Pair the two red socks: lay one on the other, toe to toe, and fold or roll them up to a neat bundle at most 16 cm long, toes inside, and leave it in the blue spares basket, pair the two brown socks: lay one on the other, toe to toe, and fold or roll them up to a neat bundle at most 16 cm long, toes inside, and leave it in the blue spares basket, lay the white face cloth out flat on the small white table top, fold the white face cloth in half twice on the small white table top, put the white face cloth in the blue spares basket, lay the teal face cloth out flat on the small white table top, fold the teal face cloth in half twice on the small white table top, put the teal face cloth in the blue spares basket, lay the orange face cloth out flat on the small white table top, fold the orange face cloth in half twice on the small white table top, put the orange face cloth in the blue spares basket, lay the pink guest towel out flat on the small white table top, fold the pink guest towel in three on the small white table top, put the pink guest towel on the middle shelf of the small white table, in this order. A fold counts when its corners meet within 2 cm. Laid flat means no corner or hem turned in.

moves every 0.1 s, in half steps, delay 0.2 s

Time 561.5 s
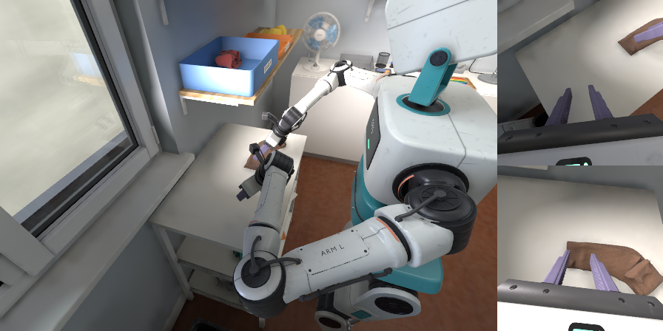C541 R505675470456587523539496592048e593598502 L493662399465587536572501570040e504607298

hold
hold
R500500500500500500497
hold
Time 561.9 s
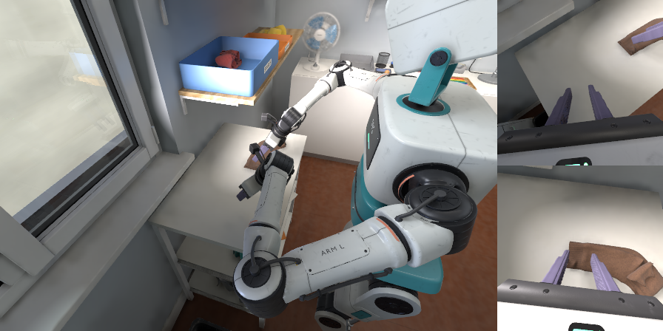C541 R505675469456587522538496593053e593598502 L493662399465586536572501570040e504607298

hold
R498512502498500498500
R493524505497500494500
R489536507497500490500
R487540505495500489500
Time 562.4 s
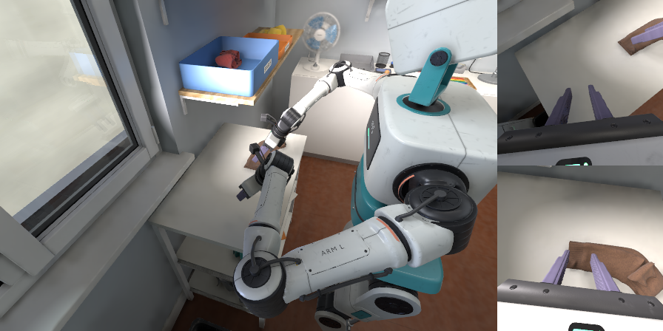C541 R504677470457588521538496593050e592599502 L493662399465586536572501570040e504607298

R489536505497500492500
R492526503497500494500e483502492
R498514502
R498502502
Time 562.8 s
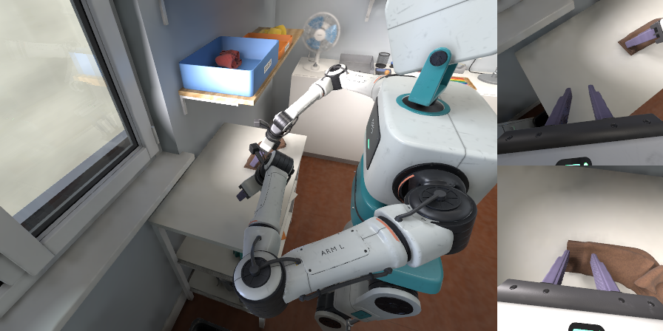C541 R502685471464592518537496593050e587601500 L493662399465587536572501570040e504607298

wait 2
R500500500
hold
R500504500
R500508500
R500508500
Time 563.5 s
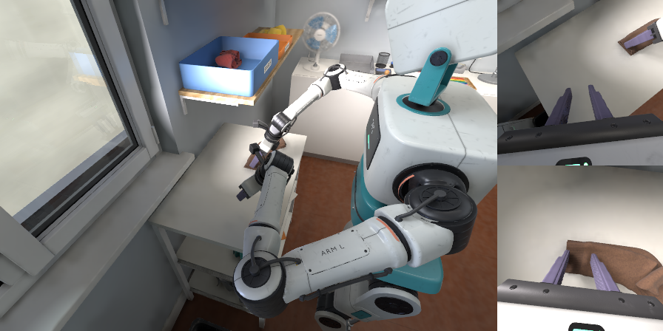C541 R501686471464592518537496593050e587601500 L493662399465586536572501570040e504607298

R500508500
R502508500
R502510500
hold
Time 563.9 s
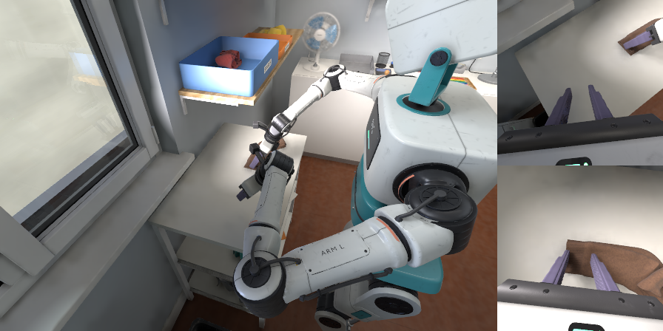C541 R501687471464592518537497593050e587601499 L493662399465586536572501570040e504607298

R502508500500500498490
R502508500500500498490
R502510500500500498490
hold
R502508500
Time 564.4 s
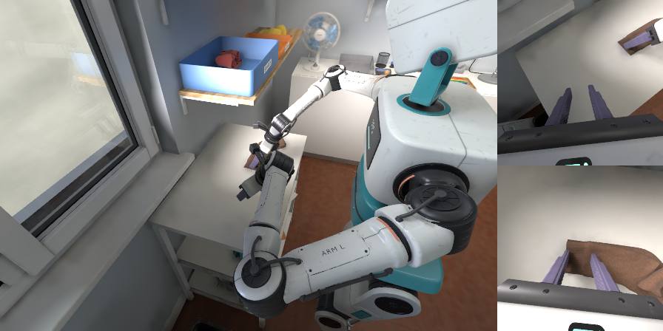C541 R501687471464591518537496593050e587601499 L493662399465586536572501570040e504607298

R502508502500500498490
R502510502500500498490
R502510502500502498490
hold
hold
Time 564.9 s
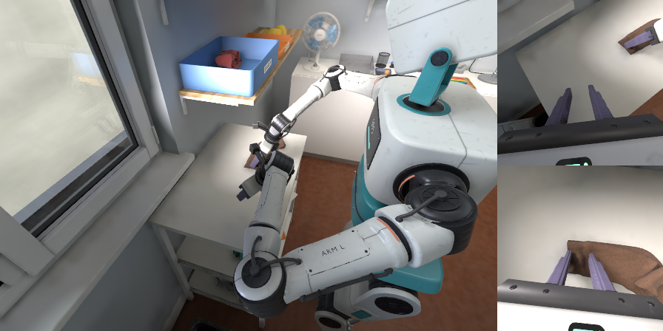C541 R501687471464592518537496593040e587602499 L493662399465586536572501570040e504607298

R504508500500500500490
R504508500500500500490
R504510500500500498490
R504510500500500498490
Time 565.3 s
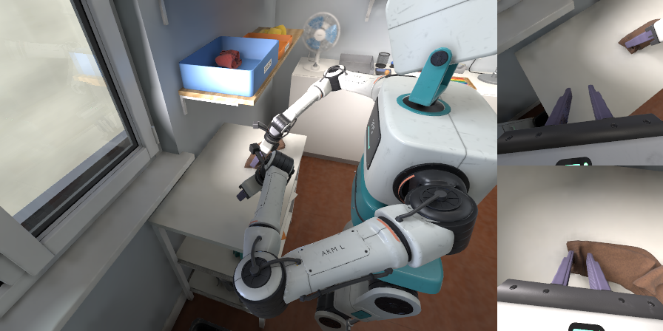C541 R501687471464591518538497593030e587602499 L493662399465586536572501570040e504607298

R504510502500500498490
R504510502500500498490
R504510502500500498491
R504510502500500498494
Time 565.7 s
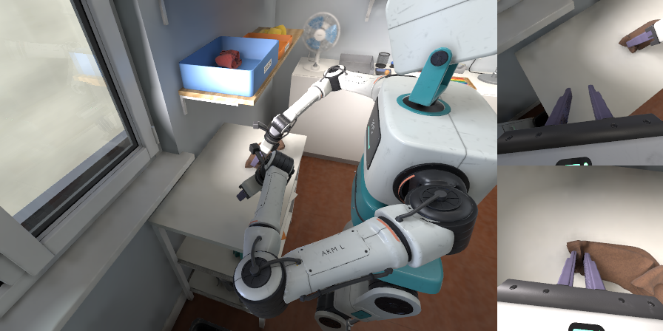C541 R501687471464591518537497593012e587602499 L493662399465586536572501570040e504607298

R504508502500500498495
hold
R504510500
hold
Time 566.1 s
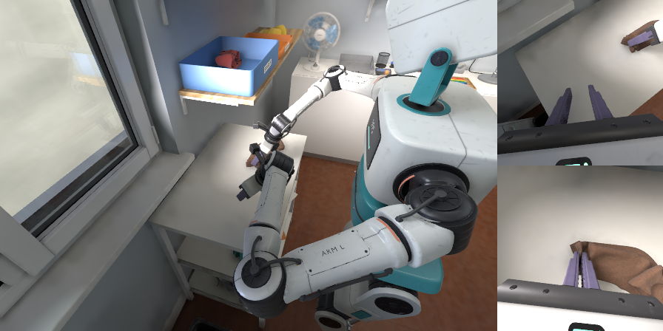C541 R501687471463591518537496593006e587602499 L493662399465586536572501570040e504607298

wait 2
R504506502
R505494507502502502500
R507476511503504508500
R511456513504506515500
R512442515504508517500
R516440522504510517500
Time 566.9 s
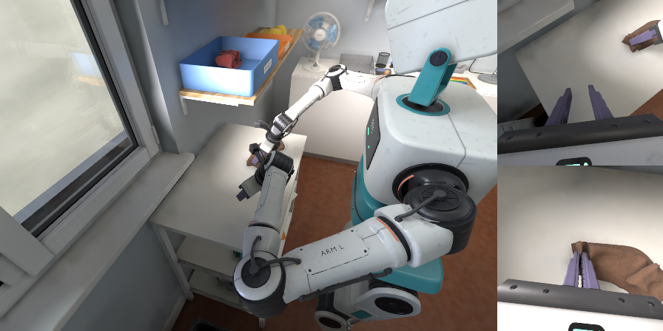C541 R502685472461590520539496592006e589601500 L493662399465587536572501570040e504607298

R517444528504512517500
R518446534504514517500
R520450538504516517500
R521458545502520514500e539482510
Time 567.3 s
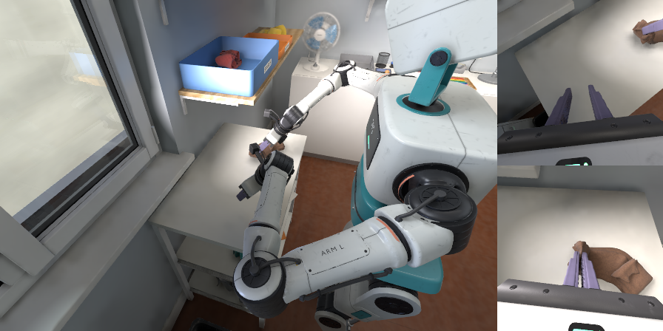C541 R506672477452584526546498589006e598598504 L493662399465586536572501570040e504607298

R525464549501524512500
R526468553501526510500
R530474556499528508500
R534486556495528508500
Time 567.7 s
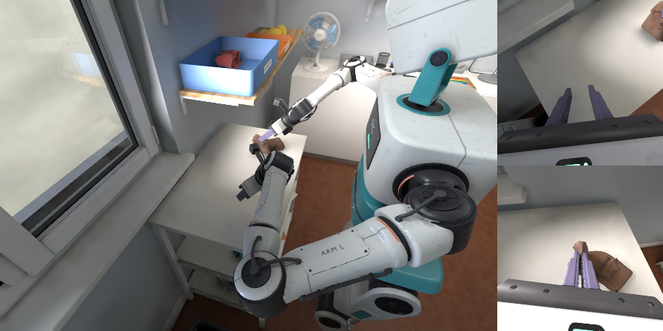C541 R511662486447577535558503581006e608595506 L493662399465587536572500570040e504607298

R536498556491528505500
R539510550488528503500
R539518544484528500500
R538524536480526500500
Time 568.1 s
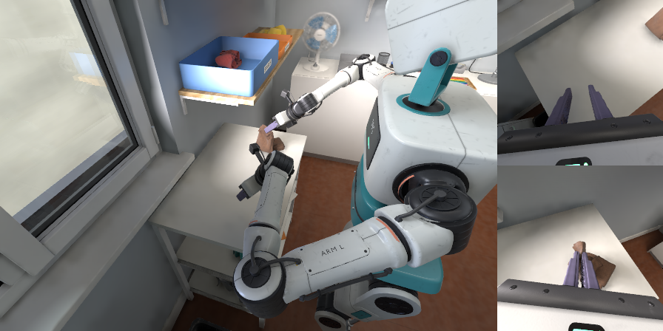C541 R519659498451576543574509567006e616594507 L493662399465586536572501570040e504607298

R537530532478526502500
R539536528478524502500
R539540526479520504500
R536546520479514504500
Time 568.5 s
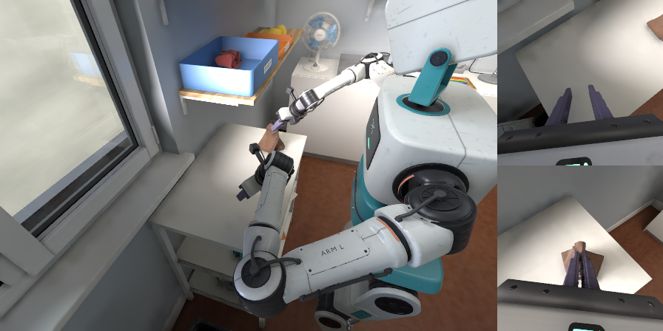C541 R528664507459582541585518549006e624593506 L493662399465586536572501570040e504607298

R531550513479510504500
R522544504483506504500
R512532501490504503500
R504516498
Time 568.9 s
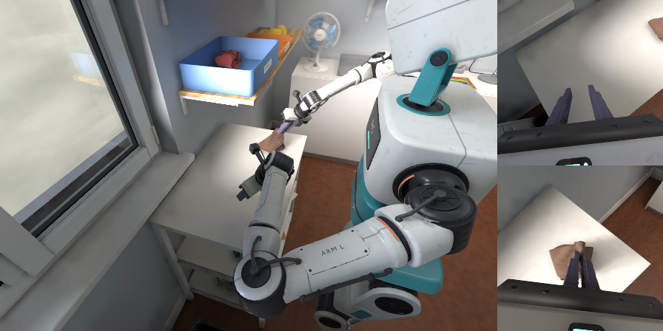C541 R536674512461586532590528535006e631592505 L493662399465586536572501570040e504607298

hold
hold
hold
R501502506500502500500
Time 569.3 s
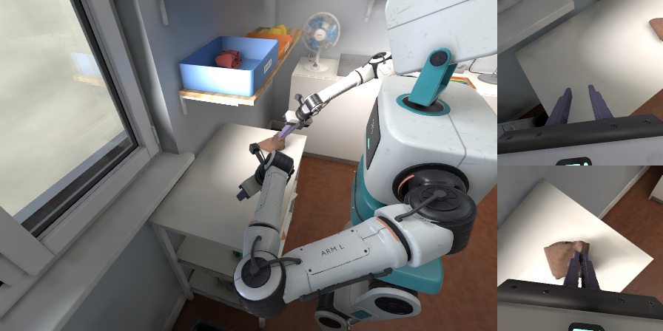C541 R538678512460587529590530532006e632592505 L493662399465586536572501570040e504607298

R505504513500504500500
R507506513498504500500
R505508511500504500500
hold
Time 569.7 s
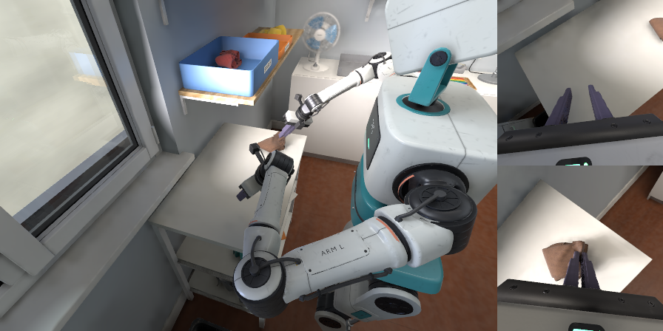C541 R538679514461587529590530530006e633592505 L493662399465586536572501570040e504607298

R502502502500502500500
hold
hold
R500496502500500500506
R500494504500500500518
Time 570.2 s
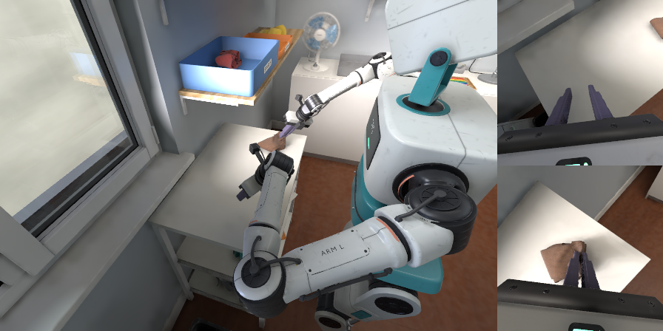C541 R539680515461587530591530529006e633592505 L493662399465586536572501570040e504607298

R500494502
R502494502
hold
hold
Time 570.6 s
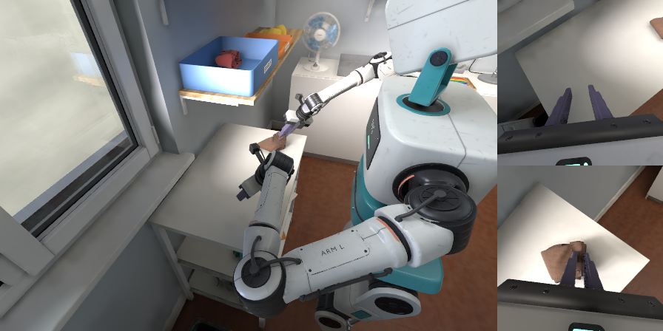C541 R539679515461587530591530529024e633592505 L493662399465586536572501570040e504607298

hold
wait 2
R506480497502498496504
R511458493507498491515
R507452487513494487500
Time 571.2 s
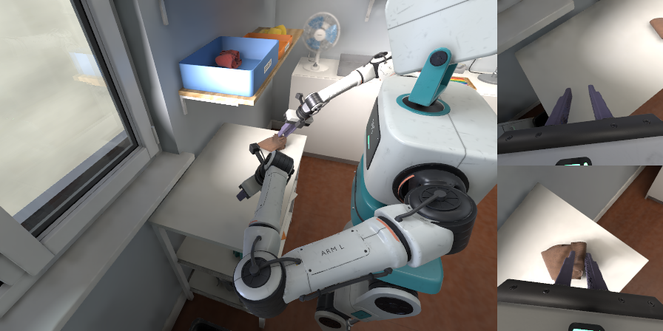C541 R539678515462587530591530529024e633592505 L493662399465587536572501570040e504607298

R502460484518490484540
R490476481522488482540
R478486480524488484540e435512507
R469492475526488487540
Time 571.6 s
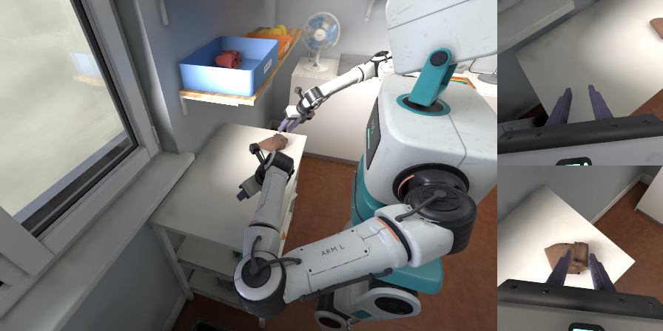C541 R540668512469587538592517537053e633591505 L493662399465586536572501570040e504607298

R465494474527488489540
R468498478521490492525
R473498489515494496500
R486500497508496497500
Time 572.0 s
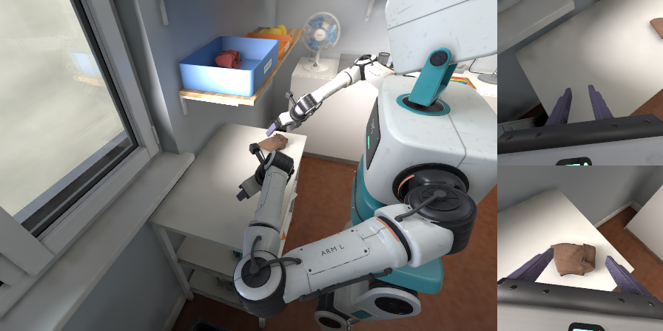C541 R532667506473581552588499547128e615595506 L493662399465587536572501570040e504607298

R496500498
hold
hold
R507514495500494502500
R513530487502488502500
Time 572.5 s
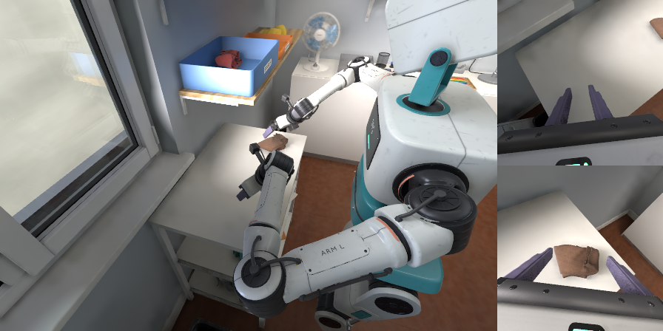C541 R530666505473579555587496549128e611596506 L493662399465586536572501570040e504607298

R515544490502482500500
R513554493502480500500
R506558501502486502500
R495558508500490502500
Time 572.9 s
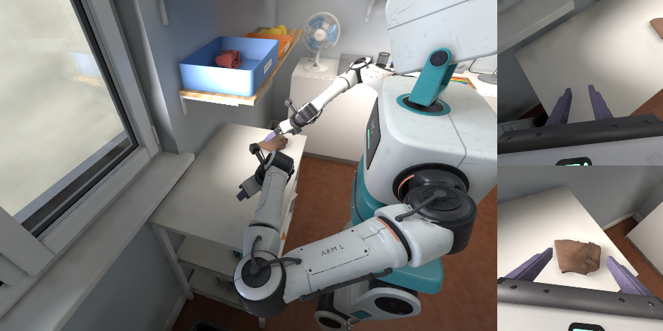C541 R532672503468579553583496556128e615597506 L493662399465586536572501570040e504607298

R482548518
R475534529e480506498
R473518529500498500500e482496500
R477506526e490500499
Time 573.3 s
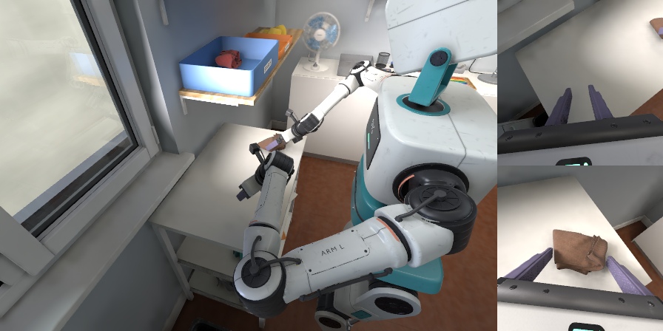C541 R531685506463578551578496562128e614601506 L493662399465587536572501570040e504607298

R488500515e496500500
hold
hold
hold
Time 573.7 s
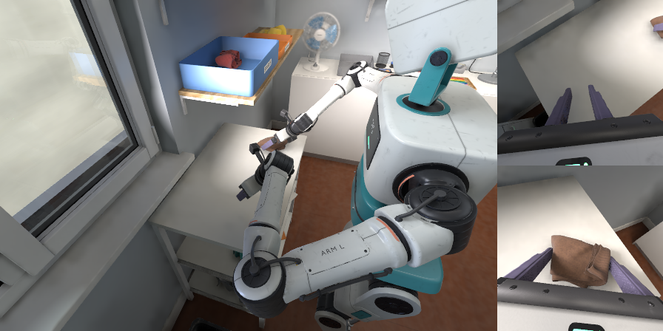C541 R527687511463578550578496563128e612601506 L493662399465586536572501570040e504607298

hold
R500502500500500500482
R500504498500500500460
R500504498500500500460
R500502500500500500460
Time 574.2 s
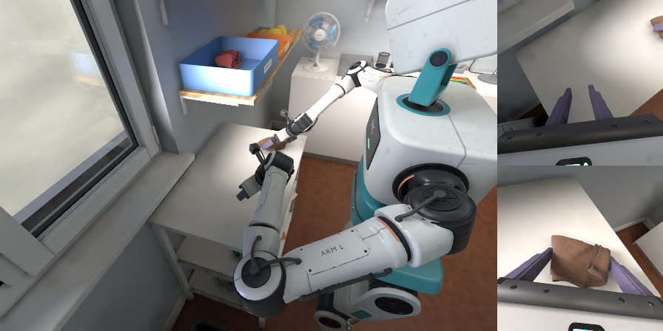C541 R527687510463578550578496563128e612601506 L493662399465586536572501570040e504607298

R500500500500500500465
hold
R498500500500500500497
hold
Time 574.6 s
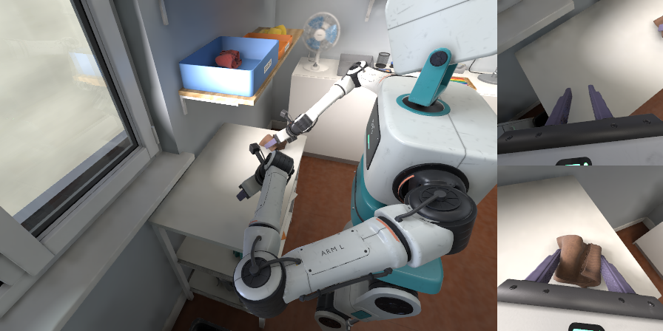C541 R527687510463578550578496563085e612601506 L493662399465586536572501570040e504607298

hold
R500500500500500500490
R500500500500500500490
R502500500500500500490
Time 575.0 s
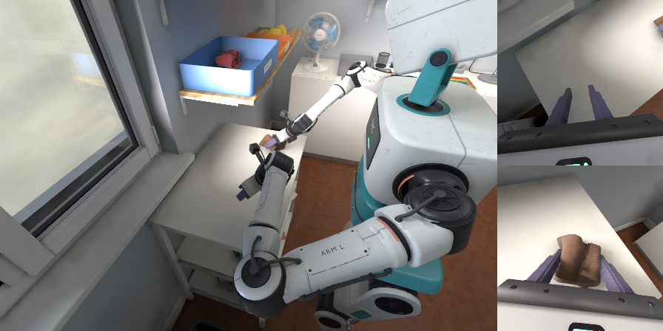C541 R527687510463578550578496563074e612601506 L493662399465586536572501570040e504607298

R502500500500500500490
R500500500500500500497
hold
R500500500500500498490
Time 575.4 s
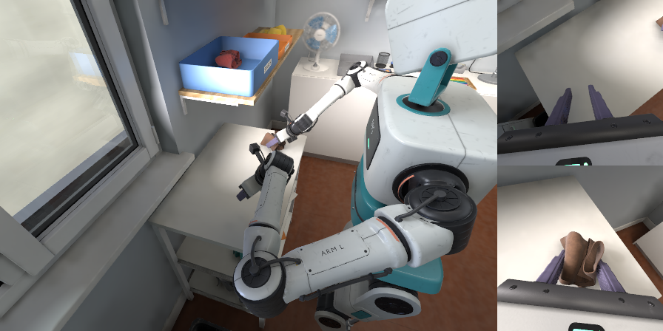C541 R527687510463578550578496563060e612601506 L493662399465586536572501570040e504607298

R500500500500500498490
R500500500500500500490
hold
hold
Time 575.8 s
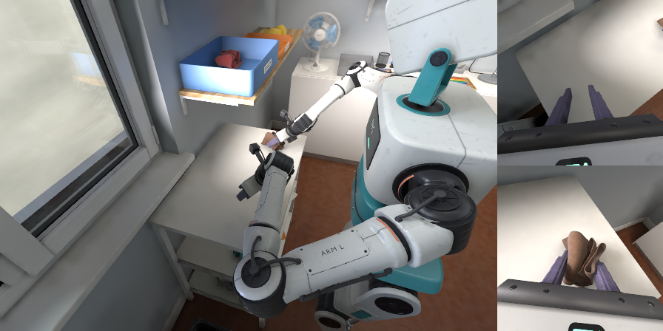C541 R527687510463578550577495563042e612601506 L493662399465586536572501570040e504607298

R500502500500500500490
hold
hold
hold
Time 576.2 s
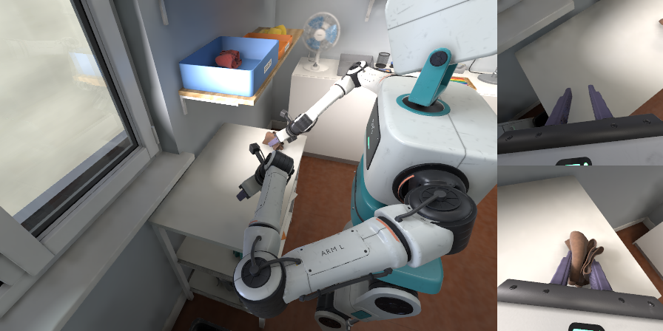C541 R527687510463578550577496563033e612601506 L493662399465586536572501570040e504607298

hold
R502488500
R504474498502498502500
R508462499502496502500
R512454499502496502500
R510448499502496502500
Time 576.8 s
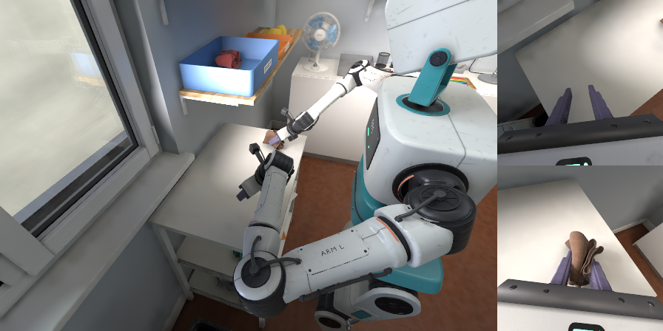C541 R528684510462577550577496564033e614600506 L493662399465587536572501570040e504607298

R508448499502496502500
R506460499502496502500
R502472500
R502486502
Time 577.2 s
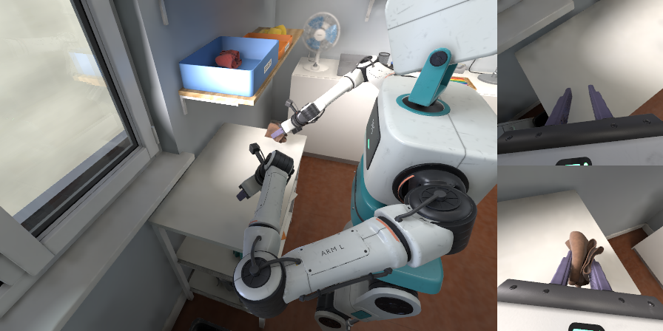C541 R530672509459576550574496567033e622595506 L493662399465586536572501570040e504607298

R500496500
R500500500502500500500
hold
hold
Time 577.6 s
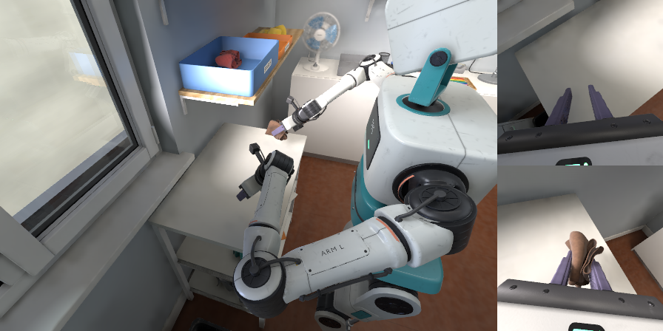C541 R530670510459576550574496567033e623594506 L493662399465586536572501570040e504607298

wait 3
R513486511500494500500
R528468523502486502500
R539450532502480504500
R540438537502478504500
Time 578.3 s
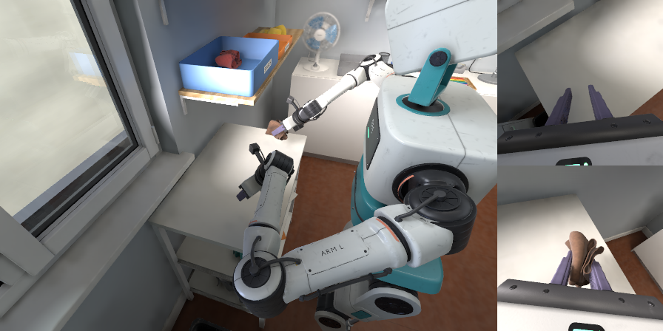C541 R531669510458576550573496568033e625594506 L493662399465587536572501570040e504607298

R541430533504478504500
R537424526504480504500
R526416521504484504500e574484464
R516412520506488505500
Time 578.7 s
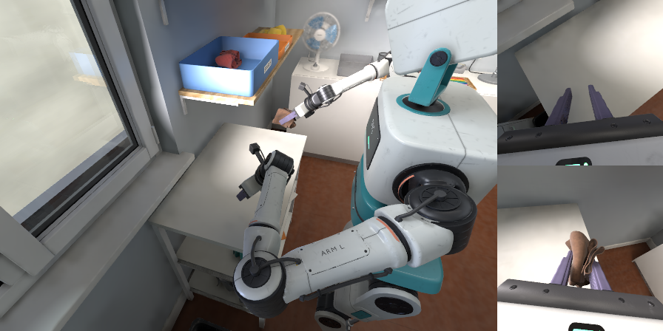C541 R540656518448573544562496579033e648587501 L493662399465586536572500570040e504607298

R508412519505490507500
R506412521503490506500
R508408521503492506500
R510408519503492506500
